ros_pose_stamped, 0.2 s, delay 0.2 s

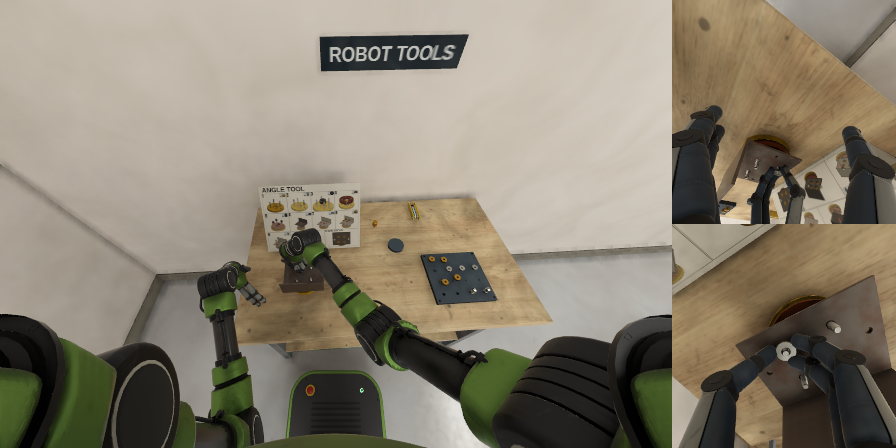R 533 163 68, 0 0 -100, -32 -95 0, 12, tips 0 -16 146, 12 16 147, -12 11 145. L 446 307 97, 13 -22 -97, 86 50 0, 126, tips 0 75 145, 12 -74 147, -12 -74 147. Base. Head 0 52. Camera 108 2 889, 62 0 -78, 0 -100 0
right_pose: {position: {x: 0.5329, y: 0.1629, z: 0.0682}, orientation: {x: 0.987, y: -0.160, z: 0.000, w: 0.002}}
right_gripper: {position: 0.0122}
right_thumb: {thumb_x: 0.0000, thumb_y: -0.0159, thumb_z: 0.1457}
right_index: {index_x: 0.0115, index_y: 0.0162, index_z: 0.1471}
right_middle: {middle_x: -0.0115, middle_y: 0.0106, middle_z: 0.1455}
left_pose: {position: {x: 0.4465, y: 0.3067, z: 0.0971}, orientation: {x: 0.494, y: 0.860, z: -0.065, w: 0.114}}
left_gripper: {position: 0.1261}
left_thumb: {thumb_x: 0.0000, thumb_y: 0.0752, thumb_z: 0.1454}
left_index: {index_x: 0.0115, index_y: -0.0741, index_z: 0.1465}
left_middle: {middle_x: -0.0115, middle_y: -0.0741, middle_z: 0.1465}
base: {forward: 0.0000, left: 0.0000, turn_left: 0.000}
head: {pan: 0.001, tilt: 0.901}

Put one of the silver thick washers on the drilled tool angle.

right_pose: {position: {x: 0.5328, y: 0.1627, z: 0.0669}, orientation: {x: 0.987, y: -0.160, z: -0.001, w: 0.002}}
right_gripper: {position: 0.0212}
right_thumb: {thumb_x: 0.0000, thumb_y: -0.0212, thumb_z: 0.1458}
right_index: {index_x: 0.0115, index_y: 0.0208, index_z: 0.1472}
right_middle: {middle_x: -0.0115, middle_y: 0.0158, middle_z: 0.1456}
left_pose: {position: {x: 0.4467, y: 0.3067, z: 0.0970}, orientation: {x: 0.494, y: 0.860, z: -0.065, w: 0.114}}
head: {pan: -0.001, tilt: 0.901}
